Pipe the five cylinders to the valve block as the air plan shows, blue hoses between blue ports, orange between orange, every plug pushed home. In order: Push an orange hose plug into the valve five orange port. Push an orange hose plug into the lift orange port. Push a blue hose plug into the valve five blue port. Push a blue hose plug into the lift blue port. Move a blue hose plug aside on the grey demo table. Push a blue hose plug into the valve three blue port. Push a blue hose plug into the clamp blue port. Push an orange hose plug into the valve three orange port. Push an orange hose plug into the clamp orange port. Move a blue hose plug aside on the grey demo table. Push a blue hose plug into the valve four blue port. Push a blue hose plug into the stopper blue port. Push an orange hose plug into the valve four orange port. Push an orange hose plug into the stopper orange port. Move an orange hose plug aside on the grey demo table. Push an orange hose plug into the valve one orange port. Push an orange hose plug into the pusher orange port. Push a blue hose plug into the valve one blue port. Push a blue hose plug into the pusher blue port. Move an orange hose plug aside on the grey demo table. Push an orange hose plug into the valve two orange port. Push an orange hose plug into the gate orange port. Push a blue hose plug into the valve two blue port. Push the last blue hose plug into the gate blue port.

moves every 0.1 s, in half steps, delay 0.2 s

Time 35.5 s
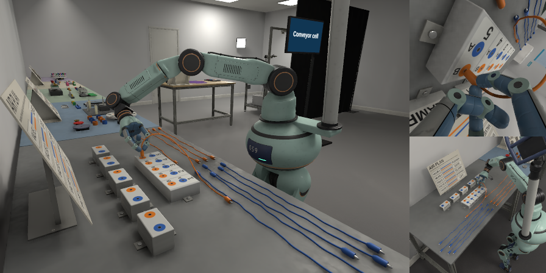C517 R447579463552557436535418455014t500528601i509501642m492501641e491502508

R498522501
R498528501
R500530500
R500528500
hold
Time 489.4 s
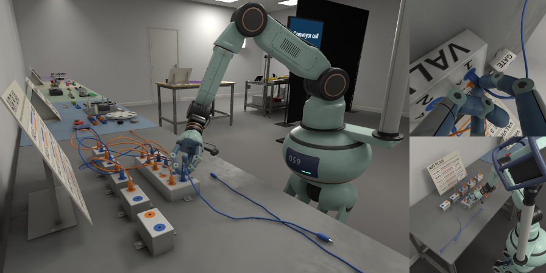C517 R490582419485557419490418444021t500529603i512506641m488506641e540469472

Rt500500499i500501504m500501504
Ri495499503m505499503
Ri496498503m504499503
hold
Rm501500502
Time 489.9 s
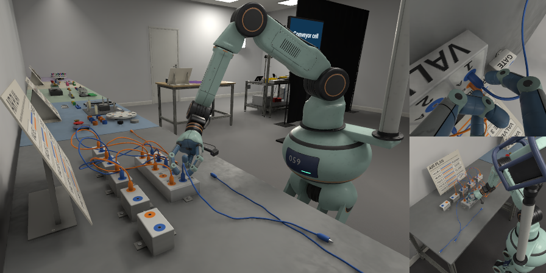C517 R490582419485557419490418444028t500529602i516509644m484509644e540469472

Rt500500501i499500501
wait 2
R504484522
R508466544
R509446552
R508434544
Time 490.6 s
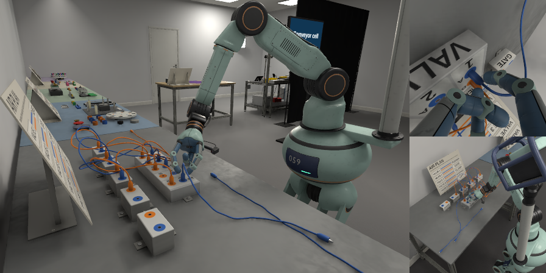C517 R490580422485557419490418444026t500529603i515509647m485509647e541468473

R504422528
R502418510
R501422502
R500436500
R500462500
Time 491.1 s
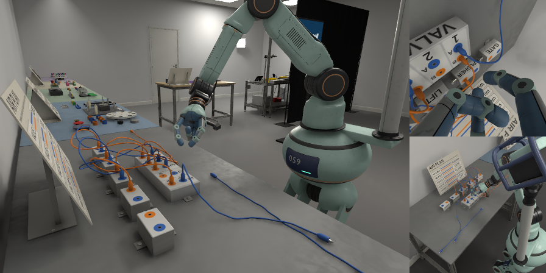C517 R492560430485557420490418443026t500529603i515509647m485509647e551455479

hold
hold
hold
R528504479
R559506457501502497500
